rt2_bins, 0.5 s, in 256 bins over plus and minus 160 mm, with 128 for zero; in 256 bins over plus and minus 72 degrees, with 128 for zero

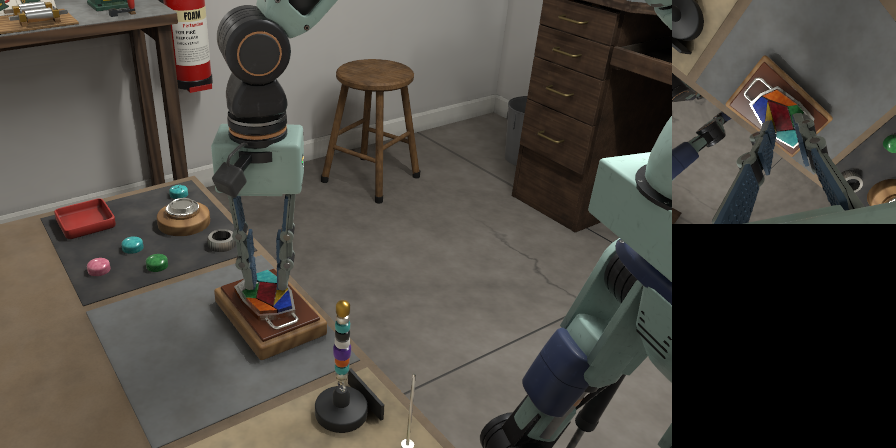R 532 -121 64, 0 0 -100, 96 -29 0, 27. Base. Camera 638 557 548, -24 -82 -52, -96 27 1

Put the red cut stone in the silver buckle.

0 128 128 171 128 128 128 85 128 128 128
